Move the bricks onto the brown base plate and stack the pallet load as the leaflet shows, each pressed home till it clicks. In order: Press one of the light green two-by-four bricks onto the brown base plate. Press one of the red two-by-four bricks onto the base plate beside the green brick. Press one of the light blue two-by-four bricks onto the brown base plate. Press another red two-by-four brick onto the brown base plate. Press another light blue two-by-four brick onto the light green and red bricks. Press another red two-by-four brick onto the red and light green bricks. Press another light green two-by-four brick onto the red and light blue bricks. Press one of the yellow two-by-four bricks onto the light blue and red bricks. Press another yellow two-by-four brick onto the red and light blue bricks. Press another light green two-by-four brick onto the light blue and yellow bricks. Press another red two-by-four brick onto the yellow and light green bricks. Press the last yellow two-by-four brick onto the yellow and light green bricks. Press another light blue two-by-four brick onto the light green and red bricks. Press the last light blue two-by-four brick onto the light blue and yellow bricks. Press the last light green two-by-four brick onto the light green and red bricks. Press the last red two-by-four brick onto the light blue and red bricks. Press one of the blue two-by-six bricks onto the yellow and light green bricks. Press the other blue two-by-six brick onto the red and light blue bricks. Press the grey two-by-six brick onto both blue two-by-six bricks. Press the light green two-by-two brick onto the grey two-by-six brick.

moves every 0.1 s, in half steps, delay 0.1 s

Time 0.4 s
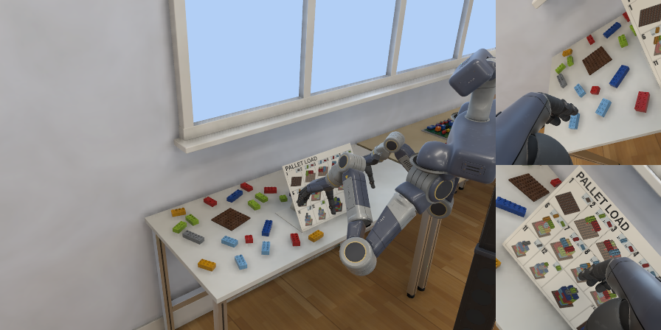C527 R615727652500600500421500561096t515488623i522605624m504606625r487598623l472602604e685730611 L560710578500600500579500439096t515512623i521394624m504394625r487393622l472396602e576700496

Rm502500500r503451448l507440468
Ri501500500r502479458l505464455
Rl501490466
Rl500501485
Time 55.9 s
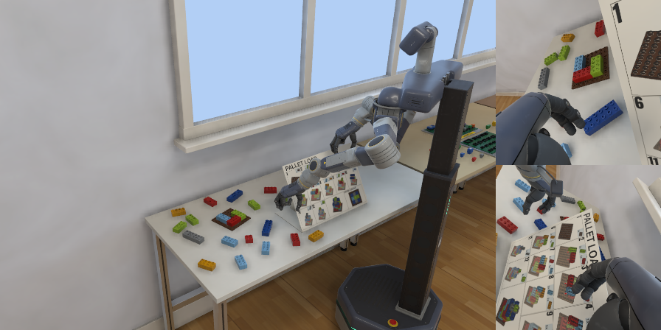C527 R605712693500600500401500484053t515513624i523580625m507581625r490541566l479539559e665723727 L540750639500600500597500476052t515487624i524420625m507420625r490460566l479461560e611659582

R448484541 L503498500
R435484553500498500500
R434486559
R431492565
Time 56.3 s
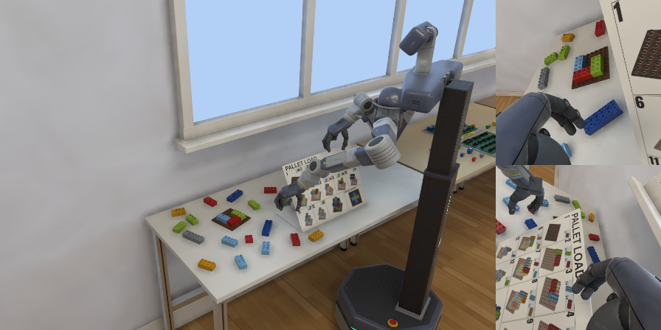C527 R593709702500600501401500484053t515513624i523580625m507581625r490541566l479539559e657719729 L540750639500600500597500476052t515487624i524420625m507420625r490460566l479461560e611659582

R429498574
R430512585
R435530592
R444552591498496501500
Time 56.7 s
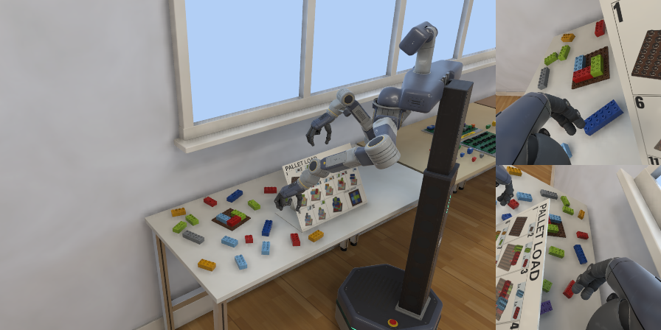C527 R577711719501600501401501483053t515513624i523580625m507581625r490541566l479539559e652717735 L540750639500600500597500476052t515487624i524420625m507420625r490460566l479461560e611659582

R456570587498494501500
R467584582501494502500
R475592576501492502500
R480596573500492503500
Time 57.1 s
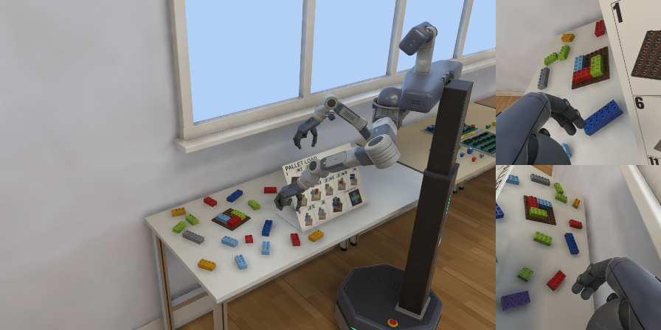C527 R568724736501600500402501480053t515513624i523580625m507581625r490541566l479539559e654718740 L540750639500600500597500476052t515487624i524420625m507420625r490460566l479461560e611659582

R481600564500494503500
R496610537501498502500
R511616505501504502500
R525614473501510502500
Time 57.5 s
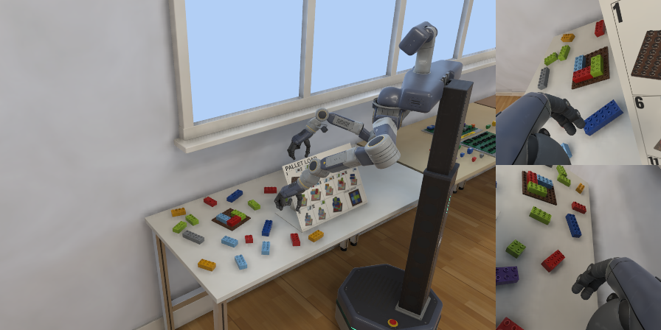C527 R564750749501600500403500476053t515513624i523580625m507581625r490541566l479539559e662722743 L540750639500600500597500476052t515487624i524420625m507420625r490460566l479461560e611659581

R532606455501512502500
R531588457501510502500
R524564468500506500500
R513536484500504500500
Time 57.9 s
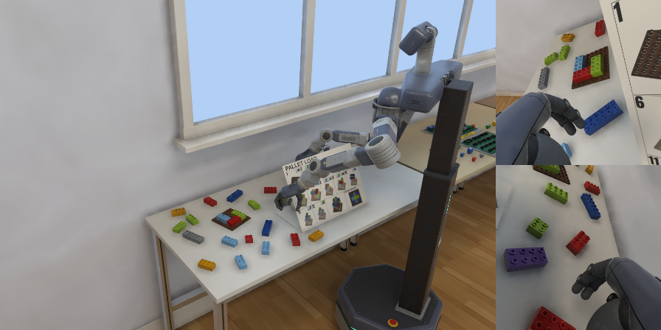C527 R569771741500600500401500483053t515513624i523580625m507581625r490541566l479539559e672727740 L541750639500600500597500476052t515487624i524420625m507420625r490460566l479461560e611659581

hold
hold
hold
hold
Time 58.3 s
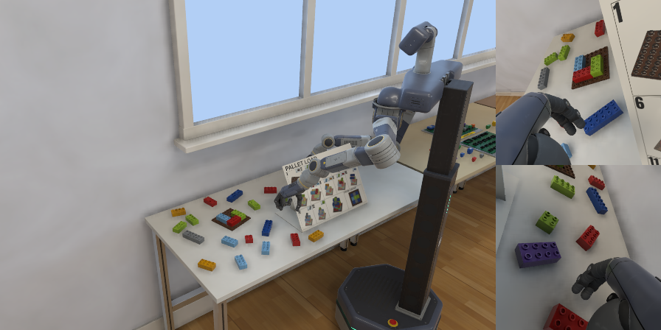C527 R570774739500600500401500485053t515513624i523580625m507581625r490541566l479539559e672727740 L540750639500600500597500476052t515487624i524420625m507420625r490460566l479461560e611659582

hold
R503498500
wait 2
R508514504t500505500i500496500m500496500
R512530506t500506500i500495500
R511524505m500496500
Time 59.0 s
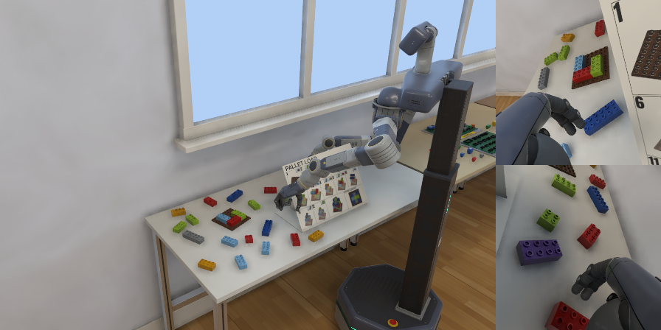C527 R571778740500600500401500485046t515516624i523577625m506578625r490541566l479539559e674727740 L540750639500600500597500476052t515487624i524420625m507420625r490460566l479461560e611659582

Rt500504500i500496500m500496500
Rt500503500i500496500m500496500
R503498500t500503500i500496500m500496500
Rt500503500i500496500m500496500
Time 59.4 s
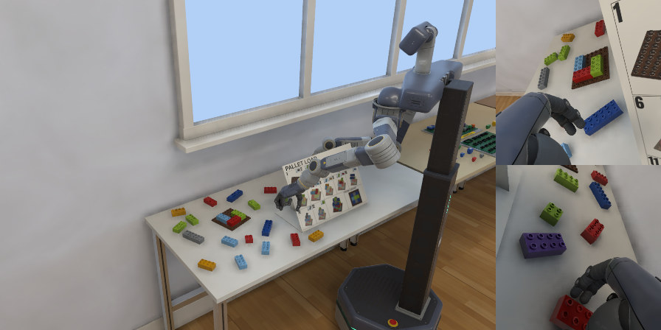C527 R571779740500600500401500485037t515520624i523572625m506573625r490541566l479539559e674727740 L540750639500600500597500476052t515487624i524420625m507420625r490460566l479461560e611659582

Rt500503500i500496500m500496500
Rt500503500i500496500m500496500
Rt500503500i500496500m500496500
Rt500503500i500496500m500496500
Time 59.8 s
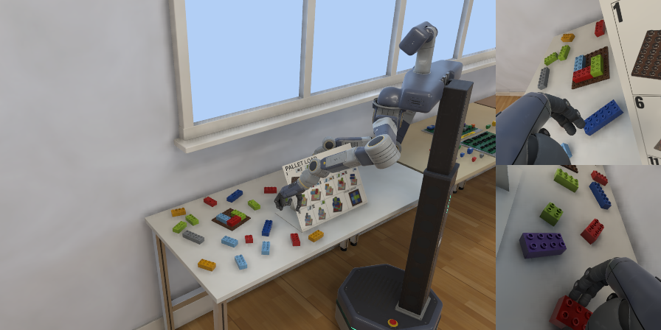C527 R571779740500600500401500485029t515523624i524567625m506568625r490541566l479539559e674727740 L540750639500600500597500476052t515487624i524420625m507420625r490460566l479461560e611659582

Rt499500500i500501500m500501500
R498494501t501513497i499495498m500496498r500500499l500500499
R481468511500496500500t502525493i499489497m499490496r500500497l501500497
R459440519500490500500t504533488i498484495m499485494
R434426524500486500500t503531489m499485494r500500497l501501497e421466509
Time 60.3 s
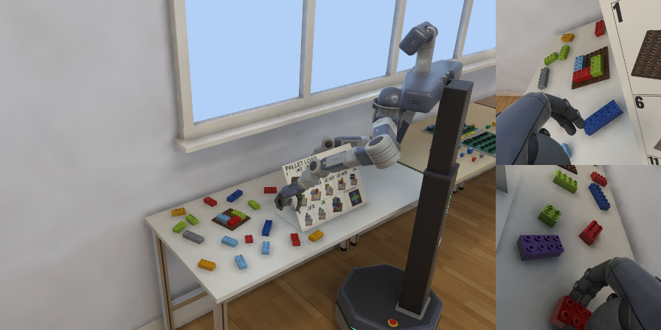C527 R568774742500600500402500483026t515526624i524567625m506567624r490541564l479539557e668725741 L540750639500600500597500476052t515487624i524420625m507420625r490460566l479461560e611659582

R416424522500484500500i498483495m499484494r500500497
R411420499498486501500t503531488l500500498
R417420475500492500500r500500497l500500498
R428426453
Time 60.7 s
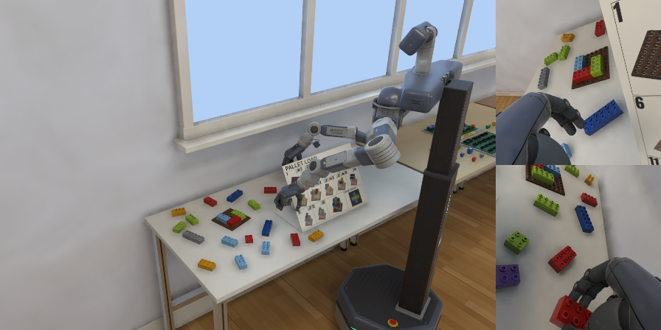C527 R550757744500600500404500472025t515526624i523566625m505567625r490541560l479540555e648713743 L540750639500600500597500476052t515487624i524420625m507420625r490460566l479461560e611659581

R439436440501504502500r500501497l500501498
R450448439500508503500
R460456443500510503500
R465462446501510502500i498483494r499501498l500501499
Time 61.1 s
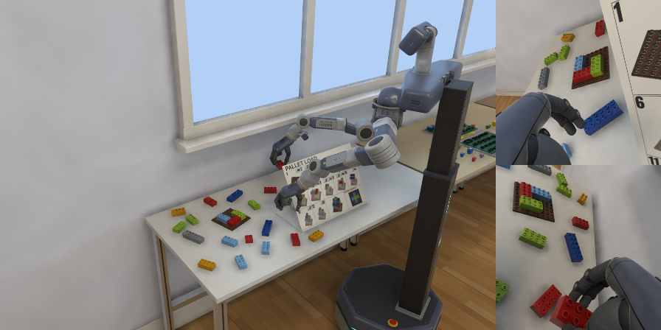C527 R537746732501600500403501474025t515526624i523567625m505567625r490541558l479540552e639704740 L540750639500600500597500476052t515487624i524420625m507420625r490460566l479461560e612659581

R469464448500510500500
R470466450498510501500
R475470454500510503500
R488482472501506502500
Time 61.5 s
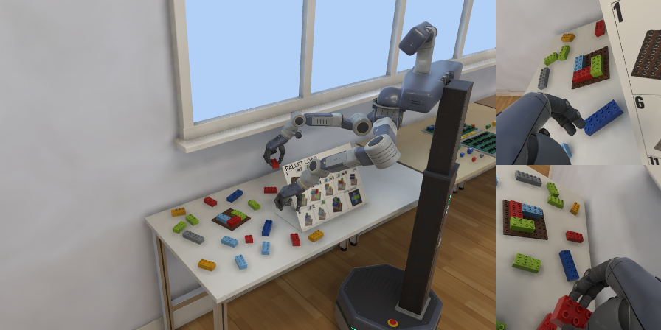C527 R528737719500600500401500483025t515526624i523566625m505567625r490542556l478541551e630692733 L540750639500600500597500476052t515487624i524420625m507420625r490460566l479461560e611659581

R499492491
hold
hold
hold
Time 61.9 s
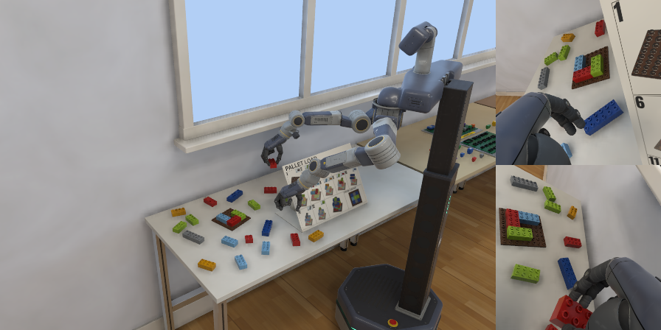C527 R527736717500600500401500485025t515526624i523566625m505567625r490542556l478541551e630691732 L540750639500600500597500476052t515487624i524420625m507420625r490460566l479461560e611659581

hold
B500501500
B500505500
B500510500
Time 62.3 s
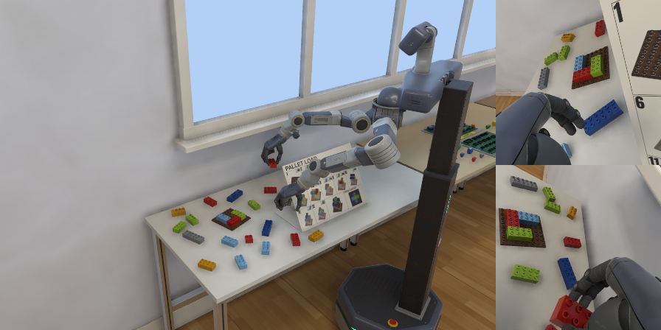C527 R527736717500600500401500484025t515526624i523566625m505567625r490542556l478541551e629691732 L540750638500600500597500476052t515487624i524420625m507420625r490460566l479461560e611659581

B500516500
B501522500
B501527499
B500531499
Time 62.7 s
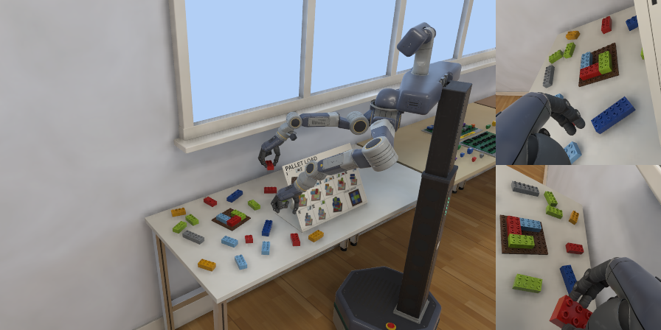C527 R521736709500600500401500485025t515526624i523566625m505567625r490542556l478541551e624691724 L534750631500600500597500476052t515487624i524420625m507420625r490460566l479461560e605659574

B500535500
B501540500
B501544499
B501547499
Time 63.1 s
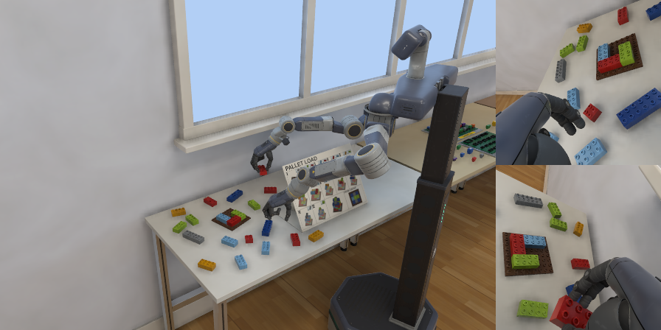C527 R511736696500600500401500485025t515526624i523566625m505567625r490542556l478541551e614691710 L524750617500600500597500476052t515487624i524420625m507420625r490460566l479461560e595659559

B501550500
B501554500
B500556499
B500557499
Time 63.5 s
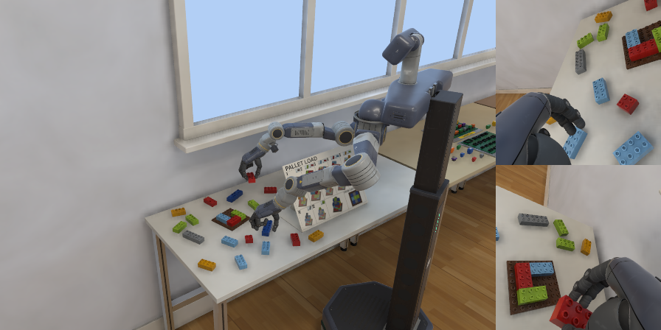C527 R497736677500600500401500485025t515526624i523566625m505567625r490542556l478541551e600691691 L510750598500600500597500476052t515487624i524420625m507420625r490460566l479461560e581659541

Rt502531488r500501500 B501559499
B501560499
B501560499
B501559500
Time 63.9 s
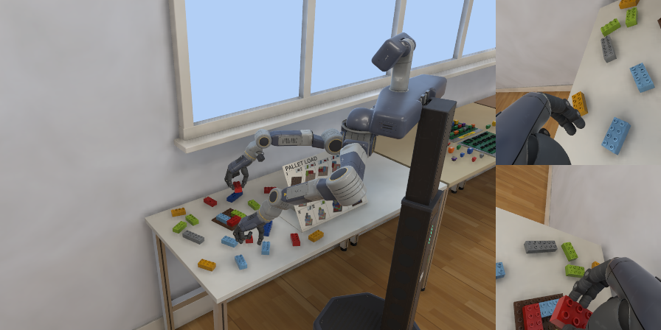C527 R484736658500600500401500485025t515526624i523566625m505567625r490543556l478541551e589691675 L497750580500600500597500475052t515487624i524420625m507420625r490460566l479461560e570659525

B501559500
B501558499
B501556499
B501554499
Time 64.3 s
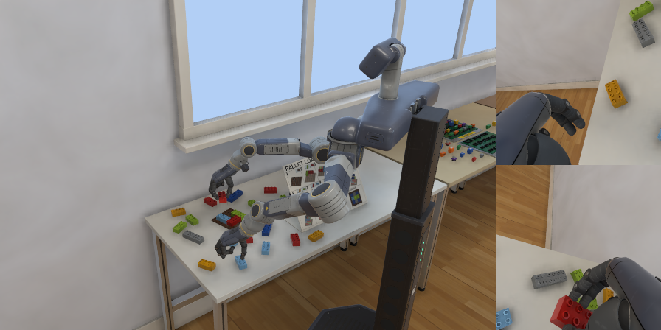C527 R467736635500600500401500485025t515526624i523566625m505567625r490543556l478541551e570691649 L480750556500600500597500475052t515487624i524420625m507420625r490460566l479461560e550659499

B501552499
B501549499
B500545500
B500541500
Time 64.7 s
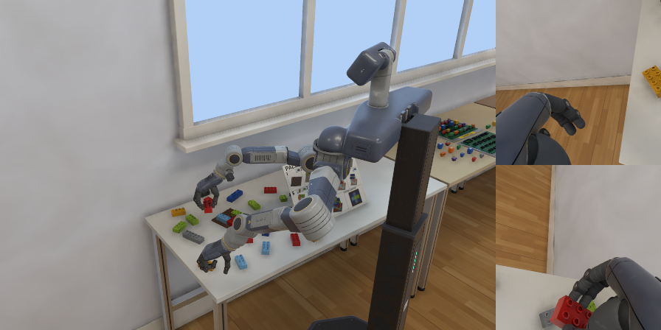C527 R454736617500600500401500486025t515526624i523566625m505567625r490543556l478541551e557691632 L466750539500600500597500475052t515487624i524420625m507420625r490460566l479461560e537659481

B501537500
B501533499
B500528499
B500523500
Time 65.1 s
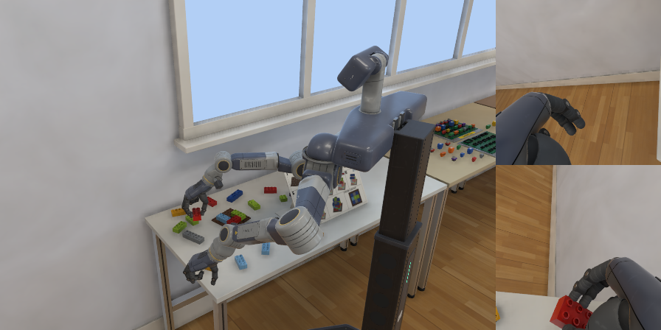C527 R445736606500600500401500486025t515526624i523566625m505567625r490543556l478541551e549691620 L457750527500600500597500475052t515487624i524420625m507420625r490460566l479461560e528659469

B500518500
B500512500
B500507500
hold
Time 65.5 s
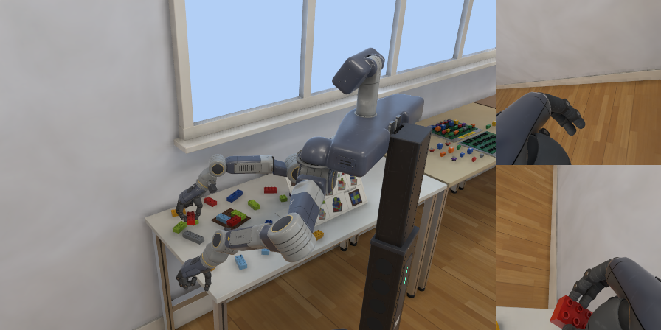C527 R442736601500600500401500486025t515526624i523566625m505567625r490543556l478541551e545691615 L454750522500600500597500475052t515487624i524420625m507420625r490460566l479461560e525659464

hold
hold
hold
hold
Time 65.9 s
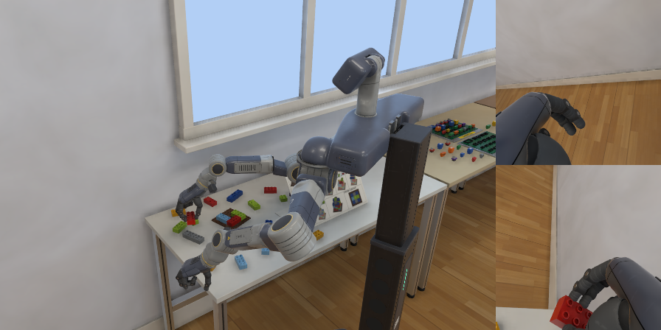C527 R442736601500600500401500486025t515526624i523566625m505567625r490543556l478541551e545691615 L454750523500600500597500475052t515487624i524420625m507420625r490460566l479461560e525659464

R515498528500510500500 L518498529500492500500
R529498561500520500500 L534498562500486500500
R537506579500526500500 L545504583500482500500e493588517
R537516586500528500500 L548512591500478500500e479598532
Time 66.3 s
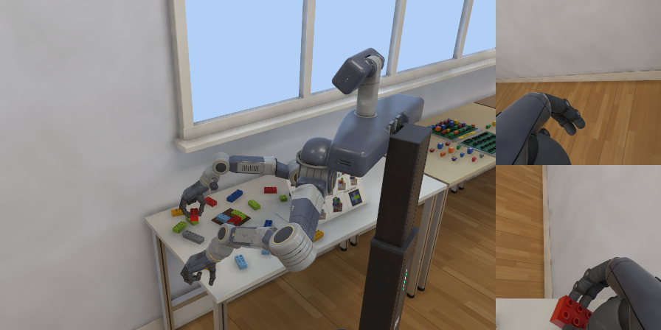C527 R447736612500600500400500499025t515526624i523566625m505567625r490543556l478541551e549699619 L460751534500600500599500484052t515487624i524420625m507420625r490460566l479461560e525671466

R540532590500530500500 L549522595498476501500e469610549
R541542591500530500500 L551532599498476501500e465612567
R539546592500530500500 L554536599500476500500e465608582
R540546594500532500500 L554538599500474500500e470604595
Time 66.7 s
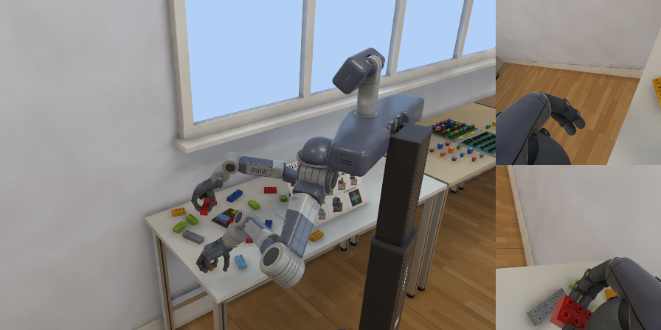C527 R455745632500600500402500521025t515526624i523566625m505567625r490543556l478541551e558708624 L471757555500600500600500502052t515487624i524420625m507420625r490460566l479461560e518695480

R542548593500532500500 L552538600500474500500
R542548593500532500500 L552536600500476500500
R542548593502530499500 L554536599500476500500
R541546591502530499500 L552536596500478500500e521570618
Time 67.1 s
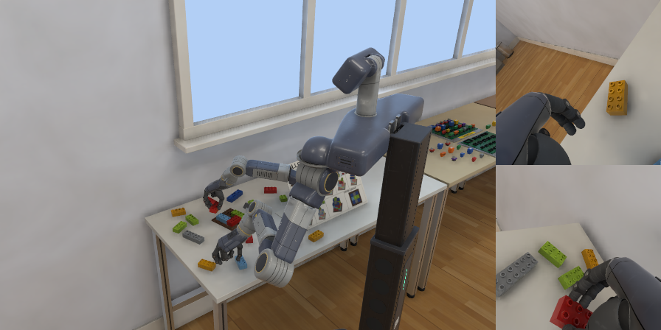C527 R463756653500600500410500544025t515526624i523566625m505567625r490543556l478541551e564714628 L482765578500600501598500522052t515487624i524420625m507420625r490460566l479461560e518716505

R541546591500532500500 L543532577500482500500e524548599
R538544588500530500500 L534526554500486500500e521530571
R531538571500524500500 L520516528500492500500e512514538
R523530550503518500500 Le504504512
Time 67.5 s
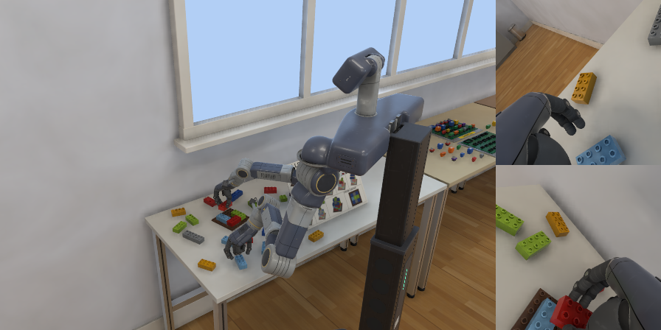C527 R471766672500600499422501563025t515526624i523566625m505567625r490543556l478541551e567715632 L489771590500600500595500533052t515487624i524420625m507420625r490460566l479461560e522724521

R513522525503510500500
R505516507
hold
R502500499
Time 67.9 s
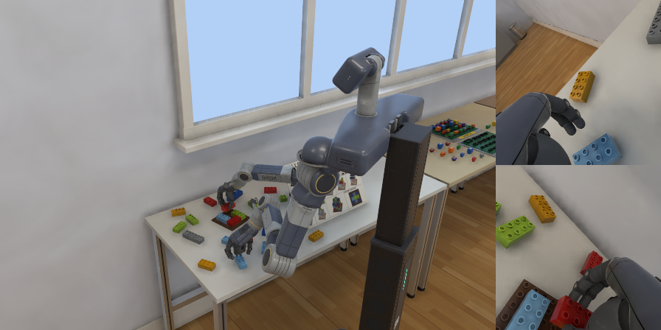C527 R472770675500600500425500566025t515526624i523566625m505567625r490543556l478541551e567715633 L489771590500600500595500533052t515487624i524420625m507420625r490460566l479461560e522724521

hold
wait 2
R500498497 L505516497t500496500i500504500m500504500
R501502494 L508532497t500495500i500505500
R501516494 L506534498t500495500i500505500m500504500
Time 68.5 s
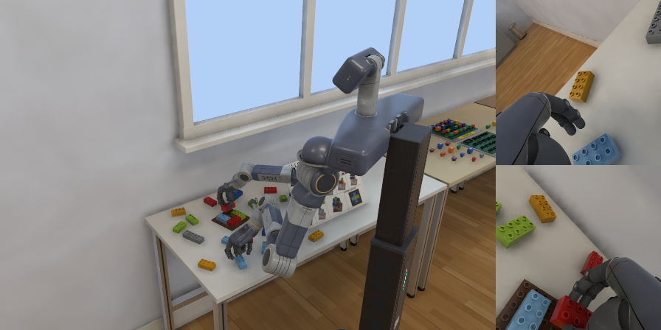C527 R472770675500600500425500566025t515526624i523566625m505567625r490543556l478541551e567715633 L489774590500600500595500532048t515485624i524422625m507422625r490460566l479461560e523724520

R503530498 L503526498t500496500i500505500m500504501
R503522500 L502514499t500496500i500505500m500504501
L502504499t500496500i500505500m500505500
Lt500496500i500505500m500506500
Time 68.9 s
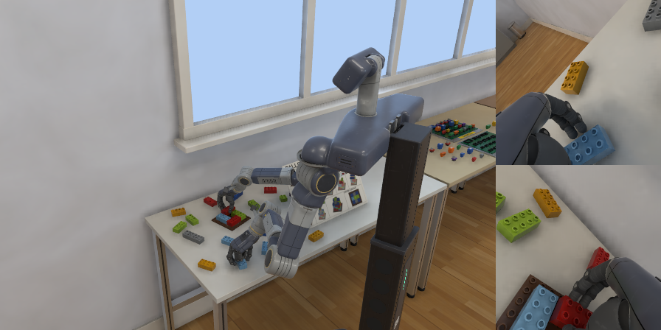C527 R472775675500600500425500566025t515526624i523566625m505567625r490543556l478541551e567715633 L490779590500600500595500532037t516480624i524428625m507428626r490460566l479461560e524724520

Lt499496500i500505500m500506500
Lt499496500i500505500m500505500
Lt499500500i500505500m500501500
Lt501492498i500503499m499504498
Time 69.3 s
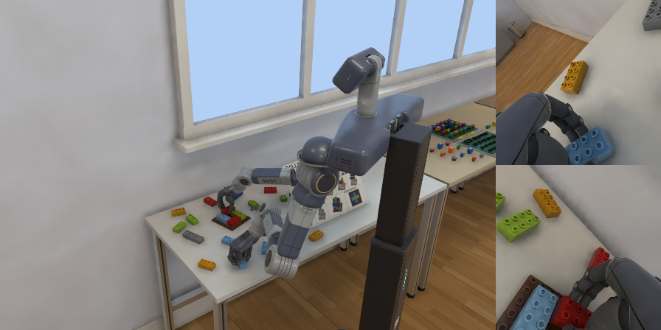C527 R472774675500600500425500566025t515526624i523566625m505567625r490543556l478541551e567715633 L490779590500600500595500532029t515477625i524433626m507433626r490460566l479461560e524724520

Lt502479494i499508497m499510496r500500498l500500498
R502500499 Lt504467488i498513495m499515493r500500497
R501502494502500496500i498482494m500484494 Lt504466487i498516494m499516493l501500497
R500504493504502495500 Lm499517493r500500497
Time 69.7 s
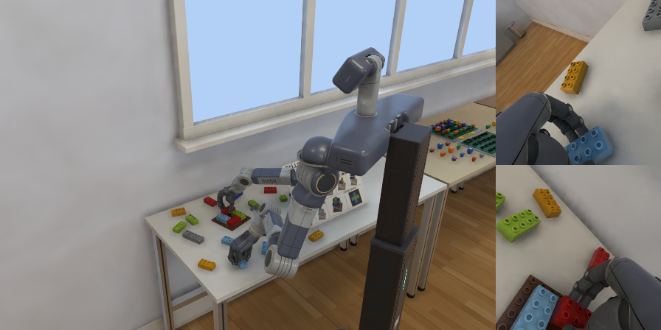C527 R472775675500600500425500566025t515526624i523566625m505567625r490543556l478541551e566715633 L490779590500600500595500532026t515475624i524434625m506434625r491460564l479461558e524724520

R501504494 Li498517495r500500497l501500497
R503502498502500499500
R503506500 Lr499500497l500500498
R503510500 Lt503468488i497517494l500500498
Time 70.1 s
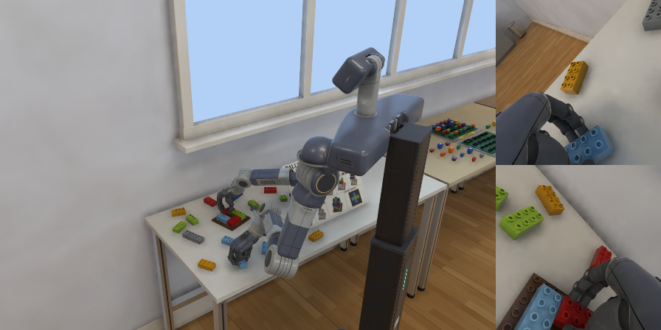C527 R472776674503600502425501567025t514526624i524566625m506567625r490543556l478541551e566714633 L490779590500600500595500532026t515474624i524434625m506434625r491460561l480461555e524724520

R503506500 Lr500499497l500500498
hold
Ll500499499
Rt504532488
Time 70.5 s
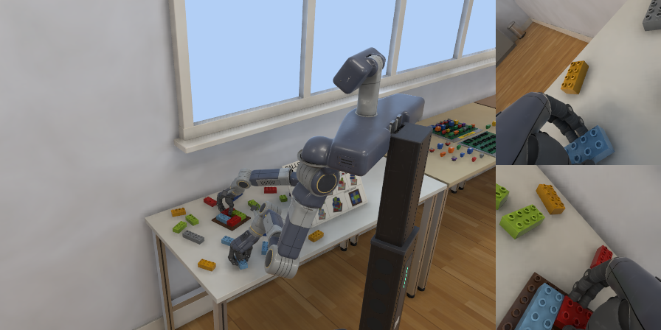C527 R472776674503600503425500567026t515525624i523565625m506566625r490543556l478541551e565714633 L490779590500600500595500532026t515475624i523434625m506434625r490459557l479460552e524724520

Rt503525492i498487496m500489495 Lr499499499l500499499
R504504499t501509498i499496499m500496499
R504500499t500499500i500501500m500501500
Rt500498500i500502500m500502500 Lr500498499l500499499
R504496499t500497500i500503500m500503500
R504480499498500501500t500496500i500504500m500504500
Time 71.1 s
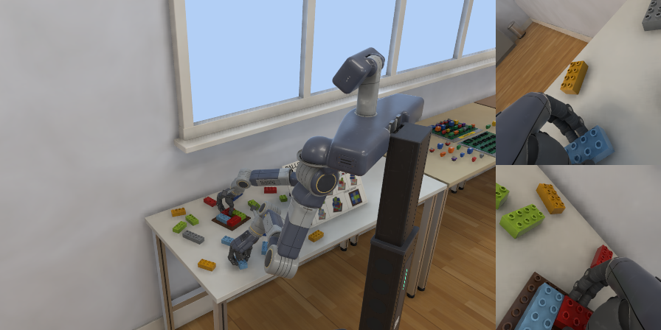C527 R472776674503600502425501567031t515522624i523568625m506569625r490543556l478541551e566714633 L490779590500600500595500532026t515475624i523434625m506434625r490457556l478459551e524724520

R501464502t500490500i500512500m500511500r500499502l500499502
R497470507500500503500r500498506l501498506
R494484516498500504500r500499504
R488494531t500498500l500499502
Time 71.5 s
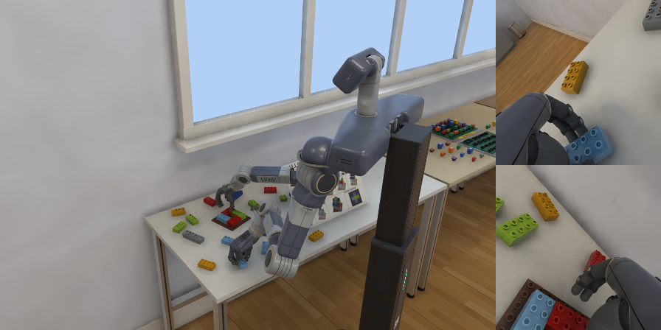C527 R471771675501600501425500567051t514513624i523580625m507579625r490541561l479539556e566714633 L490779590500600500595500532026t515475624i523434625m506434625r490457556l478459551e524724520

R482500540497500502500m500501500r500500502l500500502
R488508531t501500500
R495514513r500500502
R501520504r500500502l501500502
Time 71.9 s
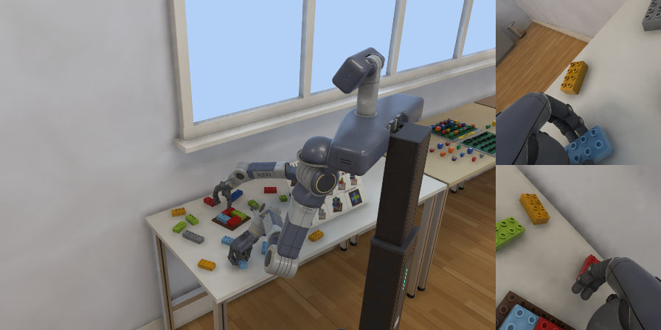C527 R468773682500600499425501567053t515513624i523580625m507580625r490541563l478539558e561709637 L490779590500600500595500532026t515475624i523434625m506434625r490457556l478459551e524724520

R503524500r500500502
R505530497
R508540497t500503501r500499501
R509540499r500499501
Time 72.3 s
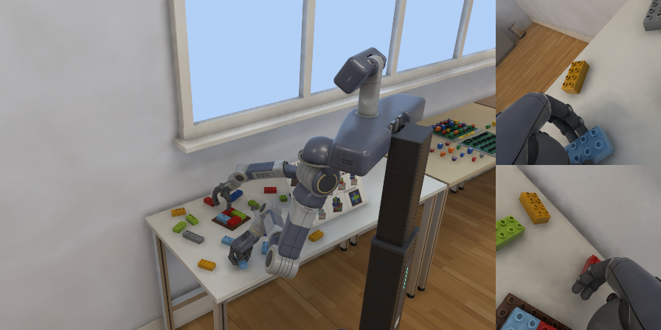C527 R467774682500600499425500567055t514511624i523580625m507580625r490541565l479539560e559707639 L490778589500600500595500532026t515475624i523434625m506434625r490457556l478459551e524724520

Rt502505501
Rt503506501
Rt504508501 Lt502468488m500516493
R515532497t504509501
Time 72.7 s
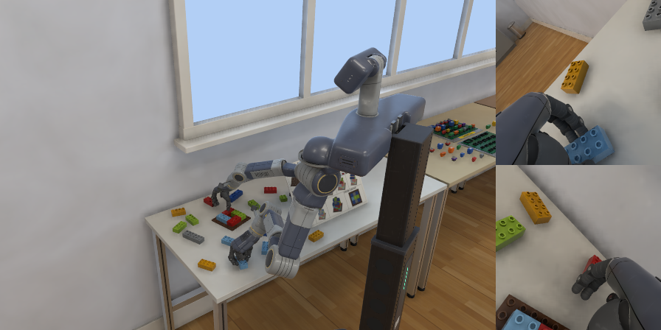C527 R467775682500600498425501566056t513509624i523580625m507580625r490540566l479539560e558705640 L490779590500600500595500532026t515475624i523434625m506434625r490457556l478459551e524724520

R515510497
R514482495t504509501
R509448496t503507500
R513422491505498504500t501501500
